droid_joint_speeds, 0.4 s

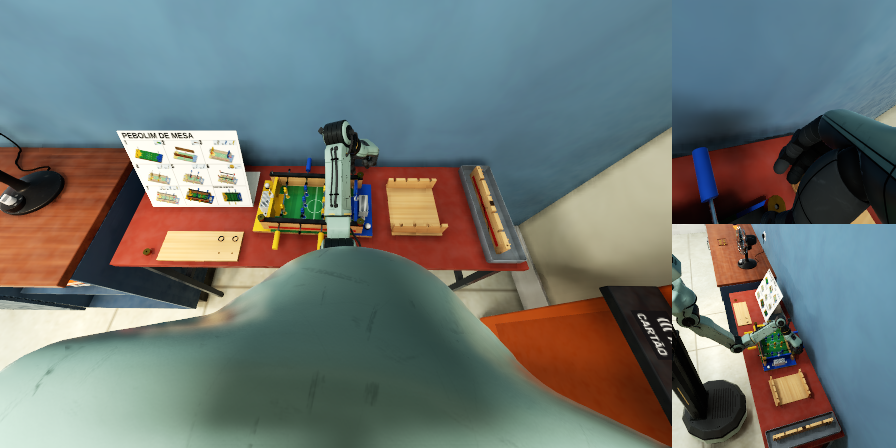R joints -10 28 93 -29 -96 44, 712 24 132, 0 -1 -100, 73 -68 0, 43, tips 19 25 148, 31 87 150, 8 87 150, -13 49 80. Torso joints 666. Base. Head 10 62. Camera 93 11 807, 46 8 -88, 17 -99 0

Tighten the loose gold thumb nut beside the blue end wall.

[0.14, -0.10, 0.19, 0.42, 0.20, -0.70, 0.63, 0.000, 0.000, 0.000, 0.000, 0.000, 0.000, 0.000, 0.000, 0.000, 0.000, 0.000, 0.000, 0.000, 0.000, 0.000, 0.000, 0.00, 0.00]
